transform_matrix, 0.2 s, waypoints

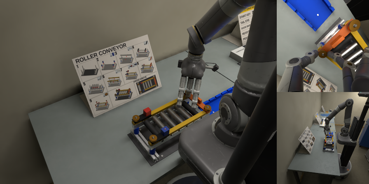R 359 -69 943, -2 2 -100, -68 73 3, 27, tips 0 -26 176, 30 125 157, 0 24 178, -30 125 157. Base. Camera -180 523 1635, 64 -38 -67, -52 -85 -1
matrix: -0.729 -0.684 -0.024 0.359 -0.685 0.728 0.023 -0.069 0.001 0.033 -0.999 0.943; gripper: 0.027; thumb: 0.000 -0.026 0.176; index: 0.030 0.125 0.157; middle: 0.000 0.024 0.178; ring: -0.030 0.125 0.157
base: 0.000 0.000 0.000

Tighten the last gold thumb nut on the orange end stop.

matrix: -0.729 -0.684 -0.024 0.359 -0.685 0.729 0.023 -0.069 0.002 0.033 -0.999 0.943; gripper: 0.009; thumb: 0.000 -0.015 0.171; index: 0.030 0.120 0.161; middle: 0.000 -0.001 0.168; ring: -0.030 0.120 0.161
